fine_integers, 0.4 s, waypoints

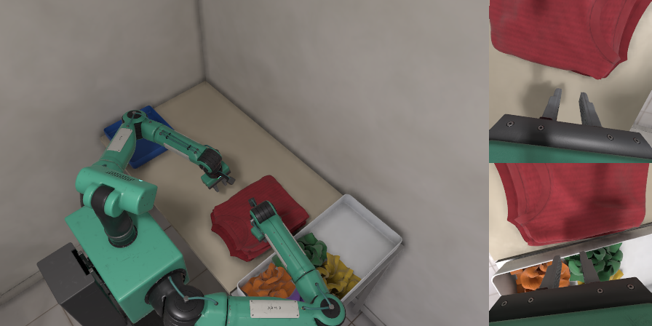R 509 -132 162, 19 0 -98, 98 -1 19, 32. L 509 168 163, 18 1 -98, -98 0 -18, 32. Base. Camera -27 -627 1543, 39 47 -79, 76 -64 0
50874,-13178,16247,21299,21200,2049,3241,50883,16828,16278,-21206,21230,-1905,3171,0,0,0

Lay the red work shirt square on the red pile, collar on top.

44283,-9772,9353,20866,20744,2771,3240,44831,13712,9406,-20839,20824,-2702,3171,17,-4,-1
